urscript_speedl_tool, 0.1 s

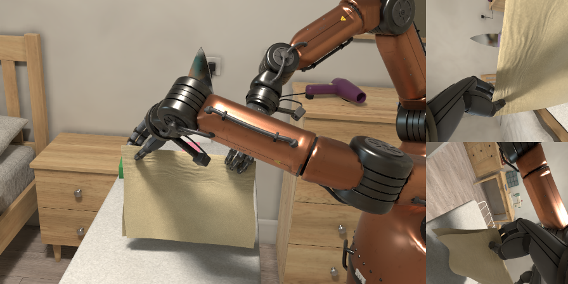R 68 379 809, -41 91 -4, -7 -7 -99, 0, tips 14 38 102, 18 52 104, 3 48 106, -10 45 102. L -125 375 823, -59 80 12, -6 11 -99, 0, tips 14 -39 102, 18 -51 106, 3 -50 105, -11 -47 103. Camera 1465, 2 38 92, 100 -5 0

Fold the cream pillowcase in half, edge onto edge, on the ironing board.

speedl(in_tool([0.006, -0.022, 0.007, 0.00, 0.00, 0.00]), a=5) # right
rq_move(255) # right
set_thumb([-0.010, -0.040, 0.029]) # right
set_index([0.010, 0.020, 0.010]) # right
set_middle([0.000, 0.019, 0.010]) # right
set_ring([0.000, 0.000, 0.000]) # right
speedl(in_tool([0.011, -0.017, 0.007, 0.00, 0.00, 0.00]), a=5) # left
rq_move(253) # left
set_thumb([0.002, 0.021, 0.009]) # left
set_index([-0.006, -0.010, -0.001]) # left
set_middle([0.000, -0.010, 0.001]) # left
set_ring([0.000, 0.000, 0.000]) # left
